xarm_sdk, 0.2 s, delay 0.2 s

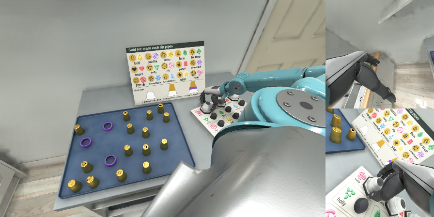R 253 -627 873, 0 0 -100, 94 -35 0, 52, tips 15 13 125, 22 80 126, 4 80 126. L 520 226 1426, 0 0 -100, -100 0 0, 96, tips 15 12 123, 21 -106 124, 4 -106 125. Base. Head -52 46. Camera 105 -63 1403, 43 -55 -72, -79 -62 0
right.set_servo_cartesian([253.4, -627.5, 873.3, -180.0, -0.1, 69.3])
right.set_gripper_position(460)
right.move_thumb(15.4, 13.2, 124.8)
right.move_index(21.6, 80.2, 125.6)
right.move_middle(3.7, 80.1, 125.5)
left.set_servo_cartesian([520.4, 225.8, 1426.4, 179.8, 0.0, -90.0])
left.set_gripper_position(850)
left.move_thumb(15.2, 12.0, 123.1)
left.move_index(21.2, -105.7, 124.2)
left.move_middle(4.1, -106.2, 125.3)
base.move(0.0, 0.0, 0.0)
head.move(-52.0, 46.0)

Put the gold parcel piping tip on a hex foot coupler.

right.set_servo_cartesian([252.7, -628.2, 887.8, -180.0, -0.1, 69.3])
right.set_gripper_position(462)
right.move_thumb(15.5, 13.2, 124.8)
right.move_index(21.5, 81.1, 125.6)
right.move_middle(3.7, 80.2, 125.5)
